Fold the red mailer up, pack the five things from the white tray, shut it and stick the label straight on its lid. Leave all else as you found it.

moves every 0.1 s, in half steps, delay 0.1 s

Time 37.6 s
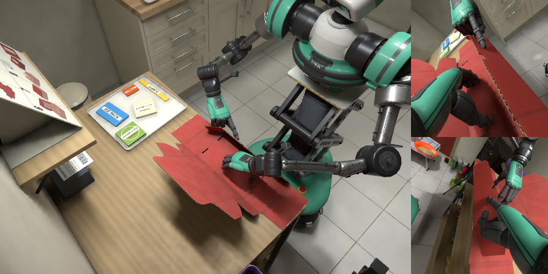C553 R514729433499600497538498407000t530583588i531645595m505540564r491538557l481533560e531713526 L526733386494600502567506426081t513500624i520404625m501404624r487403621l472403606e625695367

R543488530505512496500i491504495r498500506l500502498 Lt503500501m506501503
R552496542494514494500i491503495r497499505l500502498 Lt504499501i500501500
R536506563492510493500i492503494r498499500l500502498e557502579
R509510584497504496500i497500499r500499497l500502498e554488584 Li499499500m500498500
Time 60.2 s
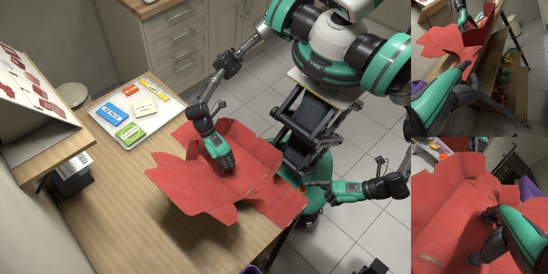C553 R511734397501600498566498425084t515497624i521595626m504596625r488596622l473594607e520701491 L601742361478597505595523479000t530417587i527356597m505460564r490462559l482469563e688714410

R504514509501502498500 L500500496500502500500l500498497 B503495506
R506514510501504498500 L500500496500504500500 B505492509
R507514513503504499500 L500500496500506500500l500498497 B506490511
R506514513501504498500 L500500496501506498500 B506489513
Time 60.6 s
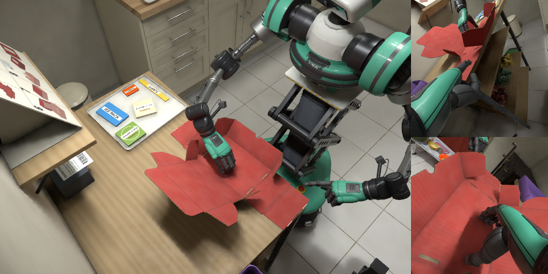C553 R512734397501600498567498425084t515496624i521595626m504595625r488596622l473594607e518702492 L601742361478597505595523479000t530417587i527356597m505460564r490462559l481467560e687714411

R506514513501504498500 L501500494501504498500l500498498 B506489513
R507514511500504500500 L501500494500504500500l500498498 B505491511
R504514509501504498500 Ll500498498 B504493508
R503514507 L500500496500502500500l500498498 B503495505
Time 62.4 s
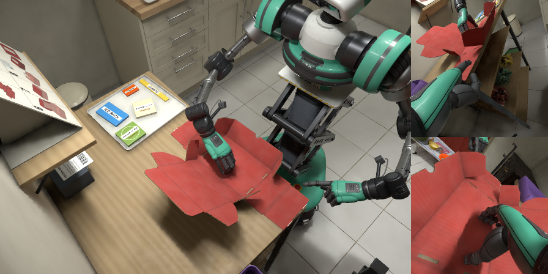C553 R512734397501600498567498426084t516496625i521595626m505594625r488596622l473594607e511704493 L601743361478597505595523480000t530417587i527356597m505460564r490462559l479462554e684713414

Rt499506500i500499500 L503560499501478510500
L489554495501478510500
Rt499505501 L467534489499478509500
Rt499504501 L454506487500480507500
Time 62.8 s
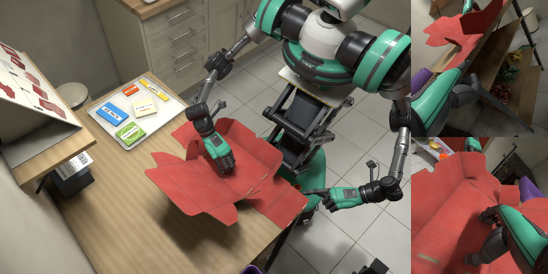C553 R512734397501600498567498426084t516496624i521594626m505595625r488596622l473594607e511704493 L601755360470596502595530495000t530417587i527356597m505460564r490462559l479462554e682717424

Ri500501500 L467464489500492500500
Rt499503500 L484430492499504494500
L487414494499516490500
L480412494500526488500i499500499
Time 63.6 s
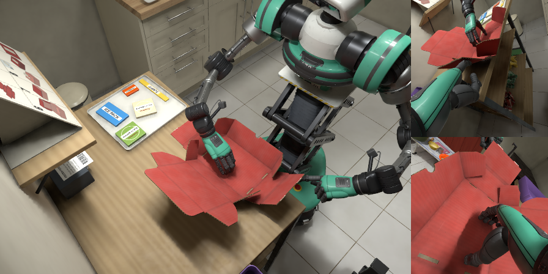C553 R512734397501600498567498426084t516496624i521595626m505594625r488596622l473594607e511704493 L588727358482598504595518475000t530417587i526357597m505460564r490462559l479462554e678712401

L424444509496530488500i501501502
L422456512496530488500i502503505
Rm499501500 L420466511494532487500i501504505
L427476506495528490500i501502502
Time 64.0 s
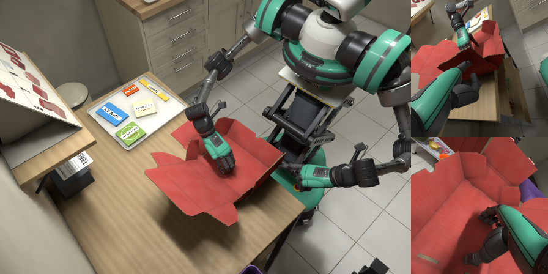C553 R512734397500600498567498426084t516496624i521595626m505594625r488596622l473594607e511704493 L572716361494600504587507452000t530417587i528359600m505460564r490462559l479462554e664705380

L484496499500504500500i499498497
L546516494504480509500i498494493
L580532489505468515500i497492491e602522564
L582542486507466516500i499492490e593528582
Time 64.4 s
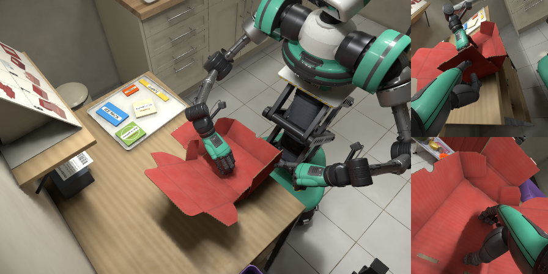C553 R511734397500600498567498426084t517496624i521595626m504595624r488596622l473594607e511704493 L573716361493600504588508453000t530417587i526357597m505460564r490462559l479462554e661703377

R498514503 L572552486506468513500e576530590
L561554489504474512500i503497496
L536536495501484506500i505499498
L511514497i502502502
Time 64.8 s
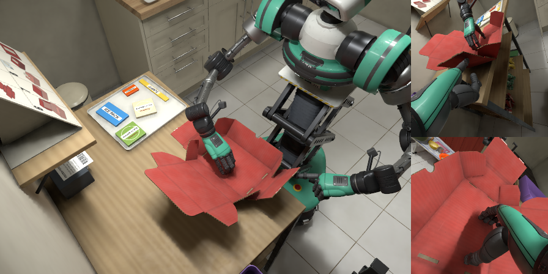C553 R512734397500600498567498426084t516496624i521595626m504595624r488596622l473594607e511704493 L588727358481598505595519475000t530417587i527351589m505460564r490462559l479462554e678710398

Li500502503
hold
L498500499
L498500499502498501500t497515517i497520519m500502517r500503516l502504512
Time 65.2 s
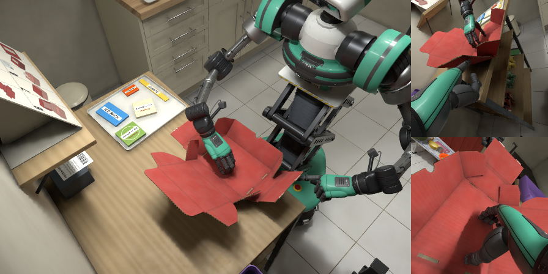C553 R512734397500600498567498426084t516496624i521595626m504595624r488596622l473594607e511704493 L589727358482598505595519475000t530417587i527354594m505460564r490462559l479462554e679710398

L494500501513492506500t489559537i494557532m499476554r498482552l500495539
L491500504527486510500t488576534i495547526m499455557r497447559l495469553
L489498503532482513500t488565518i497525510m499451537r497440540l496436535
L489500503532482513500t493543502i499498501m499460511r499454512l495442508
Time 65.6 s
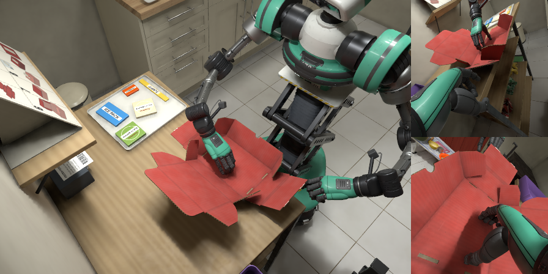C553 R512734397500600498567498426084t516496624i521595626m504595624r488596622l473594607e511704493 L587727359476596516595526486046t520478625i522403625m504430621r488431618l478446605e678712400

L490502505530482512500t497524498i500491499m500476502r500474500l496465493
L490500505530482512500t499514497m500482500l498487494
L488500504531482510500
L488502504533482511500l499496498
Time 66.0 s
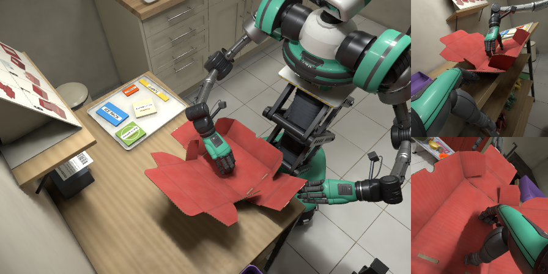C553 R512734397500600498567498426084t516496624i521595626m504595624r488596622l473594607e511704493 L585727361464587534593536506096t515511623i521395624m504396626r487394621l472399604e675715404

L490502505532482513500
L490502505530482512500
L489502507530482512500
L489504507530482512500
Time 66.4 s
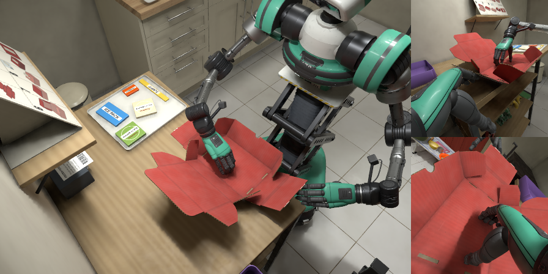C553 R512734397500600498567498426084t516496624i521595626m504595624r488596622l473594607e511704493 L582726363450571549586540531096t515512623i521395624m504394625r487393621l472396602e672720412

L489504507532482513500
L489502507533482511500
L490502508531482510500
L489502507530482512500
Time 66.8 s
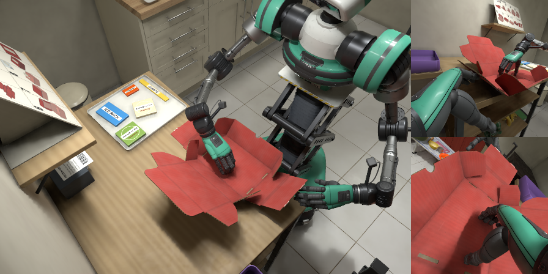C553 R512734397500600498567498426084t516496624i521595626m504595624r488596622l473594607e511704493 L580726365438556556578538549096t515512623i521395624m504394625r487393621l472396602e670722418

L487504509532482513500
R498512503 L489504510532482513500
R498502503 L489502510530482512500e495506542
R499488502 L487502509530482512500e513496532
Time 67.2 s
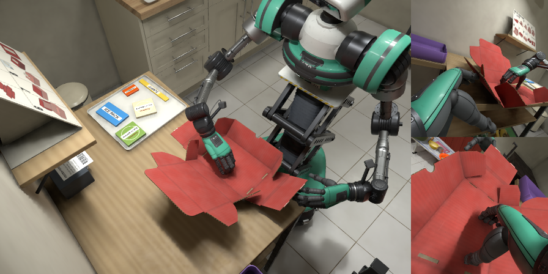C553 R511734397500600498567499426084t516497624i521595626m503596625r488596622l473594607e511704493 L577726367425533557566529570096t515512623i521395624m504394625r487393621l472396602e668724429

R498476499 L490502508529484511500e523490524
R500470500t499500500i500501500m500500501 L495502508524486508500e522490518
R502482501 L497502505514492504500e512494510
hold
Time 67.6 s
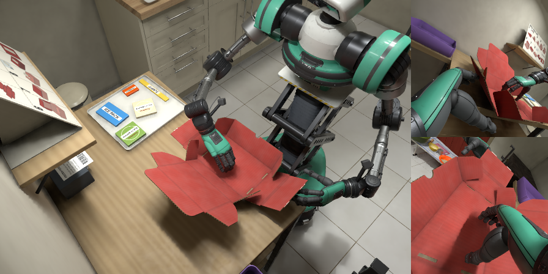C553 R511730397501600498567498426083t515498625i521596626m504596625r488596622l473594607e510703493 L575726368418519554557520580096t515512623i521395624m504394625r487393621l472396602e671723432

hold
hold
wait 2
R501498503 L501500503
L502500504
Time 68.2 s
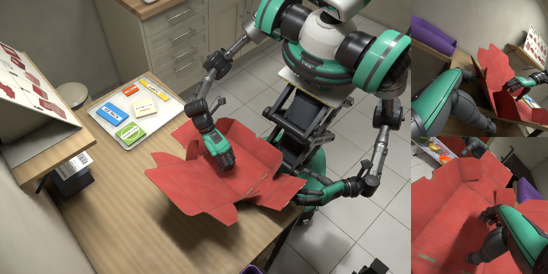C553 R511730397501600498567498426083t515498625i521596626m504596626r488596622l473594607e510702493 L575726368418519554557520580096t515512623i521395624m504394625r487393621l472396602e672723433

hold
hold
hold
R497452501499500497500t500505500i500495500m500495500r500495500l500493502
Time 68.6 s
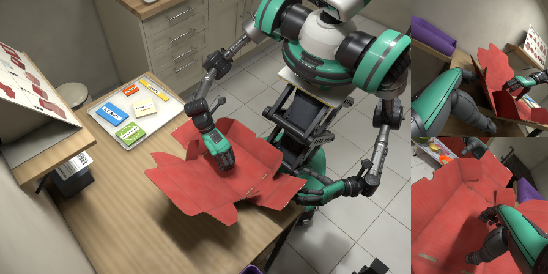C553 R511729398501600498567498426083t515498625i521596626m504596626r488596622l473594607e510703493 L575726369418519554557520580096t515512623i521395624m504394625r487393621l472396602e672723433

R492408502499498494500t500510500i500490500m500490500r500489500l500488502
R462408507497494486500t500511500i500489500m500489500r500488500l499489501
R431432516493492477500t500510500i500489500m500488500r500488500 L500500500
R405460523494492472500t500509500i500495500m500495500r500495500
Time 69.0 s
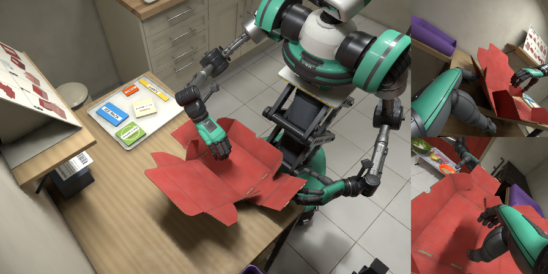C553 R506713399508600496569492428062t515508625i521585626m504585626r488585622l473581610e507697490 L575726369418519554557520580096t515512623i521395624m504394625r487393621l472396602e672723433

R395482524495492473500t500502500i500495500m500495500r500495500
R405490520493492477500t500503500i500496500
R417492519493492481500t500501500i500499500r500498500
R434500515495494485500t501509499i500496499m500497499
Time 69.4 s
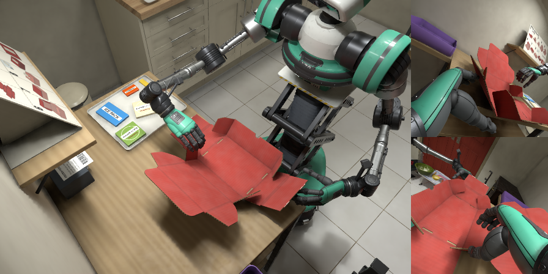C553 R483709404529595492570473434050t515514625i521579626m504579626r488578622l472581609e502685483 L575726369418519554557520580096t515512623i521395624m504394625r487393621l472396602e672723433

R471524508498498492500t500501500i500499500m500499500
R504548500501500498500
R515556498t500497500
R515546495t500499500
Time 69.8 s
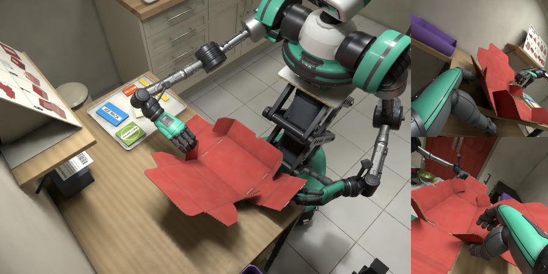C553 R481715405534594492569470435047t515516625i521578626m504578626r488578622l472581609e503682480 L575726369418519554557520580096t515512623i521395624m504394625r487393621l472396602e672723433

R510526499
hold
R500500500
hold
Rt500504500i500496500m500496500r500496500l500497500
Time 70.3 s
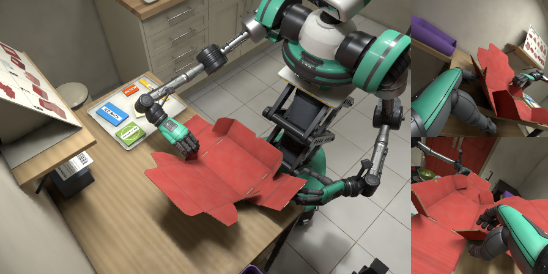C553 R482720404533594492569470434047t515516625i521578626m504578626r488578622l472581609e504686481 L575726369418519554557520580096t515512623i521395624m504394625r487393621l472396602e672723433

R500498500t500505500i500494500m500494500r500495500l500495500
Rt500505500i500494500m500494500r500495500l501495500
Rt500505500i500494500m500494500r500495500l501495500
Rt500504500i500494500m500494500r500495500l500495500
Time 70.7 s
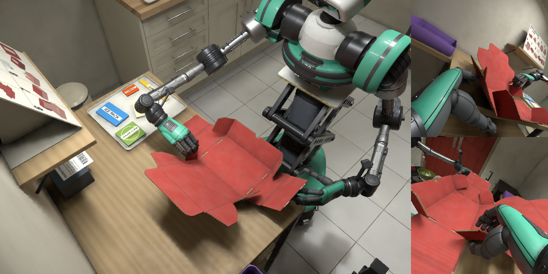C553 R482720404533594492569470434036t515520625i521571626m504571626r488573622l472576609e504686481 L575726369418519554557520580096t515512623i521395624m504394625r487393621l472396602e672723433

Rt500504500i500494500m500494500r500495500l500495500
Rt500505500i500494500m500494500r500495500l500495500
Rt500505500i500494500m500494500r500495500l500495500
Rt500505500i500494500m500494500r500495500l500495500
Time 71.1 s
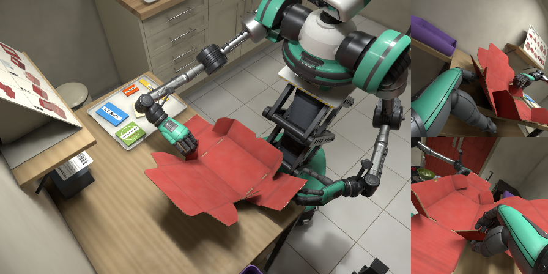C553 R482720404533594492569470434023t515526625i521564626m504564626r488567622l472569609e504686481 L575726369418519554557520580096t515512623i521395624m504394625r487393621l472396602e672723433

Rt500505500i500494500m500494500r500495500l500495500
Rt500505500i500494500m500494500r500495500l500495500
Rt500505500i500493500m500493500r500494500l500495500
Rt500506499i500493499m500493499r500494500l500495500
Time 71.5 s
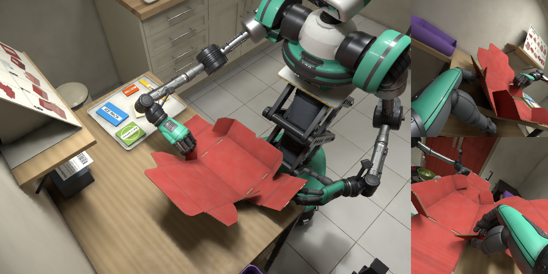C553 R482720404533594492569470434010t515532625i521556626m504556626r488561622l472563609e504686481 L575726369418519554557520580096t515512623i521395624m504394625r487393621l472396602e672723433

Rt500502499i500497499m500498499r500499499l500494500
Rt501514495i499494497m501497497r500497499l500490500
Rt502523491i499490495m501494496r500496498
Rt503528487i499487493m501491495
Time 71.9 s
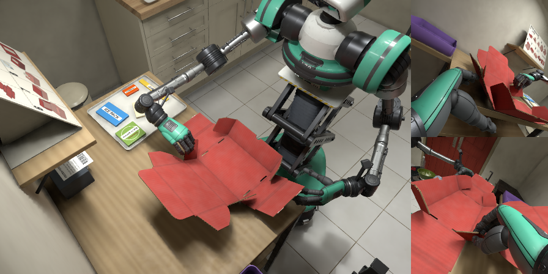C553 R482720404533594492569470435000t516537623i520550624m504554625r487557621l472553610e504686481 L575726369418519554557520580096t515512623i521395624m504394625r487393621l472396602e672723433

Rt502521491i499488494
Rt501515494i499490496m500493497
Ri500489495
hold
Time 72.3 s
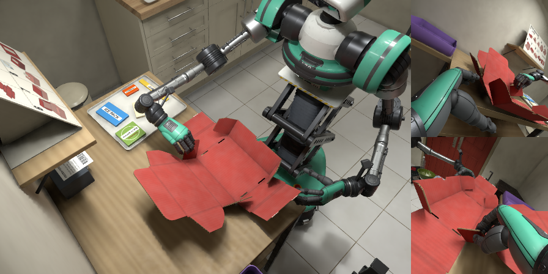C553 R482720404533594492569470435000t516539623i519551624m504553625r487555621l472550609e504686481 L575726369418519554557520580096t515512623i521395624m504394625r487393621l472396602e672723433

Rr501500500
R502500501501500503500 L499498502
R512498503497504512500 L493496507494500501500
R523498505493510522500 L488492516490500501500
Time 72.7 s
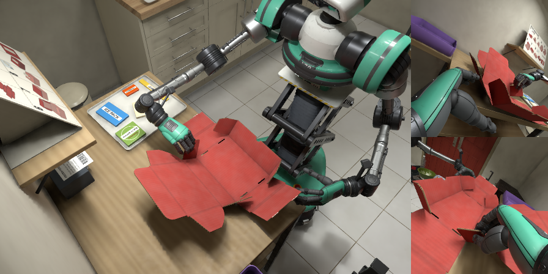C553 R483720404531595492570471434000t516538623i521551624m503552625r488555621l472550609e504686481 L575726369418519554557520580096t515512623i521395624m504394625r487393621l472396602e672723433

R529498506491514525500t501517494i499489495 L482486524483500504500e509496508
R532500506491514525500t501519492i499487494 L477484533480500506500e515492507
R533502504490514524500t502522490i498486493m501493496r500499500 L472484537478498509500e511494512
R532506501488516526500t502524489i498485493e508530562 L472486537479496511500i499499500e507496516
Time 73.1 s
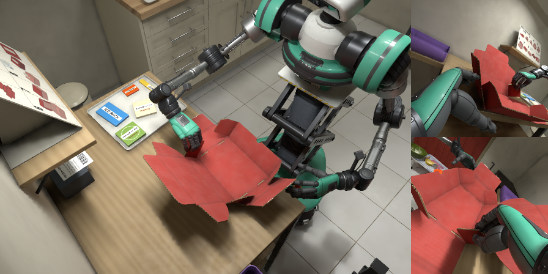C553 R488719405511598483568480429000t516539623i523550624m503552625r488555621l472550609e505697495 L570723375417523551556533576096t515512623i521395624m504394625r487393621l472396602e673722435

R535510501486520529500t501525489i495484493m501492496l500499500e512530567 L475490532483498508500e503498514
R538516500484522533500i497483492r500499500 L481494523490500505500e500498507
R537522497483524532500t503523490i500481491 L491496511496500502500e501500503
R535526494479526529500 Le501500503
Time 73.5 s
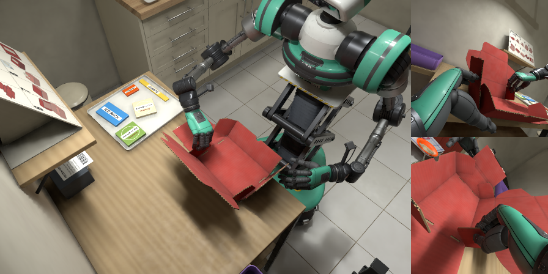C553 R495721405486595472560486421000t516540623i521552625m504552625r488554621l472549609e508704509 L566721381415524547552544573096t515512623i520395624m504394625r487393621l472396602e674721437

R530528490476526530500 L498500499i501498499
R522528491479524527500i499480490m501493497r500499500
R513528494485516516500 Li501497499
R507526497
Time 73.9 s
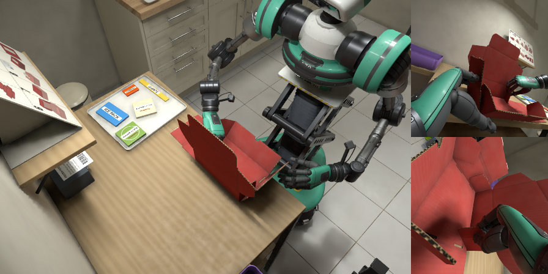C553 R501725403460583462547483413000t516540623i520552625m504551625r488553621l472549609e517711521 L566721381415524546552544573096t515512623i521397625m504394625r487393621l472396602e674721438

R502520497499502502500 Li501495498
R499518497t502522491i499479490r500499499
hold
Li501497499
hold
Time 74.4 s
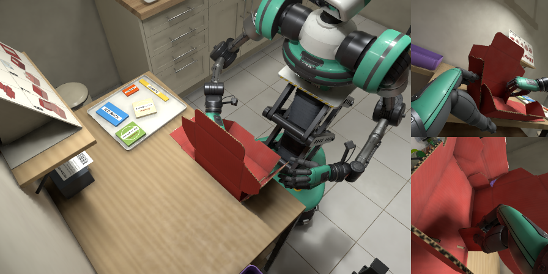C553 R501725403459582461546482413000t515540623i521552626m504551625r488552620l472549609e518712521 L566721381415524546552544573096t515512623i521395624m504394625r487393621l472396602e674721438

hold
hold
hold
L497502498i500501500
Ri498478488m501494497
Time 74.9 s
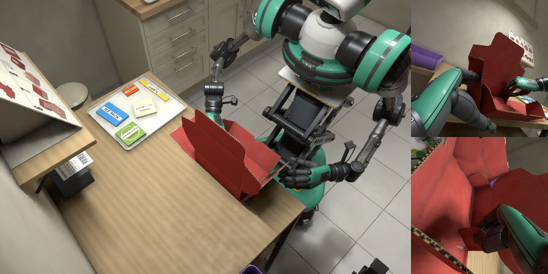C553 R501725403459582461546482413000t515540623i521552626m504551625r488552620l472549609e518712521 L566721381415524546552544573096t515513623i521392623m504394625r487393621l472396602e674721438

hold
Li500501501
Li500502501
hold
Li500502501
Li500502501
hold
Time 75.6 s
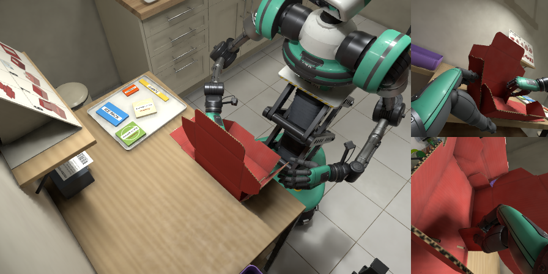C553 R501725403459582461546482413000t515540623i520552625m505551625r488552620l472549609e518712521 L566721381415524546552544573096t515513623i521393624m504394625r487393621l472396602e674721438

L492498497497500501500i500502501
L472494499493500500500
Rt503521491 L456492503488500497500
L458494514489498495500
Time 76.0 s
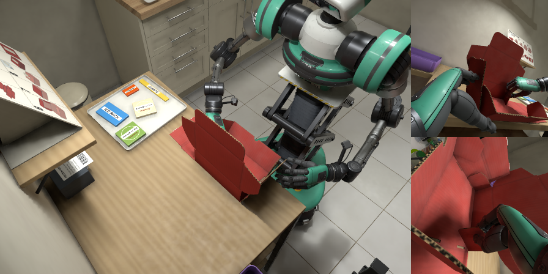C553 R501725403459582461546482413000t515540623i520552625m505551625r488552620l472549609e518712521 L562720381415525546552547572096t515513623i521395625m504394625r487393621l472396602e672722437

L473496521492496495500
L486498515
L494500506498500499500
Li501500500
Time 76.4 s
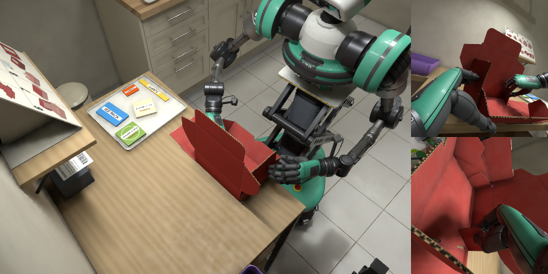C553 R501725403459582461546482413000t515540623i520552625m505551625r488551620l472549609e518712521 L557719384414530542552549570096t515513623i521395624m504394625r487393621l472396602e671723436

Ri499477488m499495498
L498500499
Lt500493502i501505502m500502500r500503500l500501501
L492498495496496502500t500490502i500511502m500507500r500508500l501505503
L483498489490492505500i500513501m500512500r500513500l501508504e489504498
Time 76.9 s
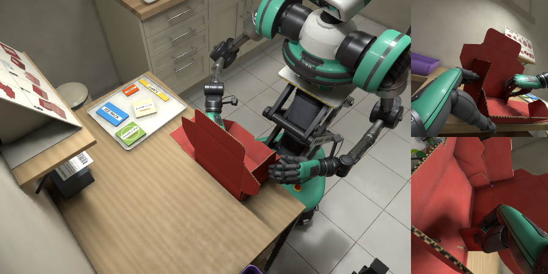C553 R501725403459582461546482413000t515540623i520552625m503551625r488551620l472549609e518712521 L557719384414530542552549570096t515511623i521395624m504394625r487394621l472396602e671723436

L479498489486490508500t500497500i500505500m500511500r500506500l500508504e493504493
L479498489487490509500t500502500i500504500m500505500r500506500l500502501e491506492
L478496486487490509500t500497501m500499500r500505500l500503501e487506494
Ri499476487m501496498 L478496486486492508500t500482502i500508501m500502500l500504502e485506493
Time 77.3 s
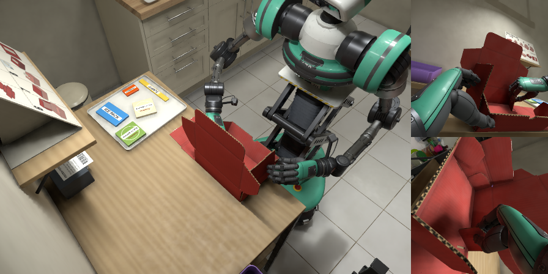C553 R501725403459582461546482413000t515540623i520552625m503551625r488551620l472549609e518712521 L554718381410528534544558569086t516506624i520404625m504406625r487405621l472404607e669724436

L480494494482498496500t500468501i500514501m500506500e503500473
L480494506476504482500t501468500i501515501m500507500e527490442
L481494512472510473500t500484500i501509501m500503500
L480496513473512469500t500494498i501507499m500504499r500506500l500505501
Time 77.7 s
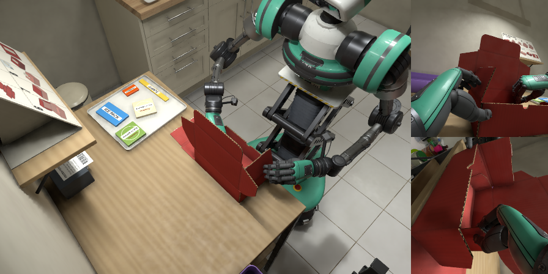C553 R501725403459582461546482413000t515540623i520552625m504551625r488552620l472549609e518712521 L550717380410535527544566561057t516484626i520414626m504411625r487409621l472408608e670723429

L484496511480508476500t499503498i501504499m500502499r500507500l500506501
Rt504520492 L489500507489504488500t499508499i501500499m499500500
Lt500499499i501507499m500507500r500506500l500506500
Lt500505500i501496500m500499500r500500501l500504500
